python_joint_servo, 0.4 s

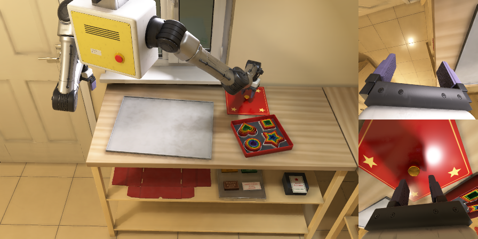R joints 25 43 -33 61 53 -72 9, 488 -499 75, 0 1 -100, -14 -99 -1, 46. L joints -42 -9 25 138 10 -97 -23, 111 324 148, 0 0 -100, 0 -100 0, 94. Torso joints 653. Base. Camera -1067 -747 1319, 66 29 -69, 40 -92 0
right.servo_j([0.439, 0.759, -0.578, 1.063, 0.922, -1.264, 0.153])
right.gripper.move(0.046)
left.servo_j([-0.729, -0.159, 0.436, 2.413, 0.176, -1.684, -0.410])
left.gripper.move(0.094)
torso.move(0.653)
base.move(0.000, 0.000, 0.000)

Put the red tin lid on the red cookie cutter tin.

right.servo_j([0.502, 0.692, -0.596, 0.928, 0.897, -1.227, 0.103])
left.servo_j([-0.729, -0.158, 0.437, 2.412, 0.177, -1.685, -0.410])
